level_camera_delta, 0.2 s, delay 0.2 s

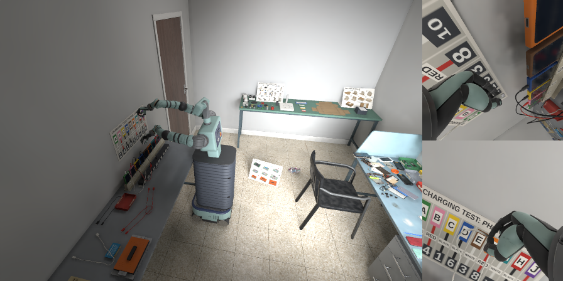R -647 842 1663, -46 85 -26, -88 -39 27, 0, tips 15 32 91, 17 44 92, 5 37 55. L -656 1119 1642, -6 31 -95, 100 0 -7, 1, tips 13 -32 104, 18 -45 105, 3 -46 105. Base. Camera 2147, -1 55 83, 100 1 0

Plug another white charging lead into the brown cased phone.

R512551462477493492501t501504498i500496498m500500500 L495517509500507500499t502482493i499512495m501506497 B500500500
